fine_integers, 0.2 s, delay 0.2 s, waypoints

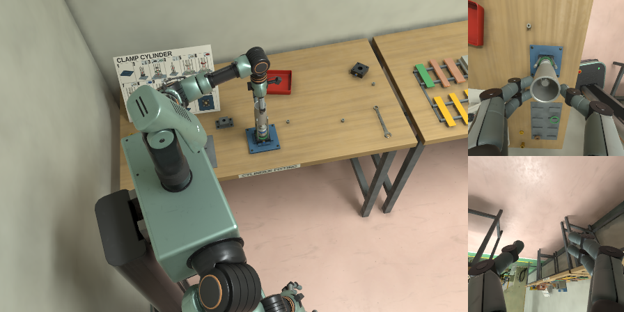R 284 -207 946, 51 12 -85, -23 97 0, 70, tips 0 -44 145, 12 43 147, -12 43 147. L 437 485 1084, 0 0 -100, -23 -97 0, 39, tips 0 28 145, 12 -27 146, -12 -27 146. Base. Camera 66 -474 2317, 13 53 -84, 93 -37 -9
28391,-20702,94631,-2979,25708,796,6973,0,-4412,14543,1152,4284,14655,-1151,4260,14669,43747,48536,108387,-31166,3587,-39,3873,0,2849,14541,1152,-2735,14650,-1152,-2734,14629,0,0,0

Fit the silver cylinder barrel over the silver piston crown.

28323,-20718,94647,-2974,25706,810,6963,0,-4275,14608,1151,4262,14656,-1152,4252,14671,43693,48524,105974,-31146,3577,-54,2482,0,1405,14143,1152,-1626,14363,-1152,-1693,14357,-47,-27,-1
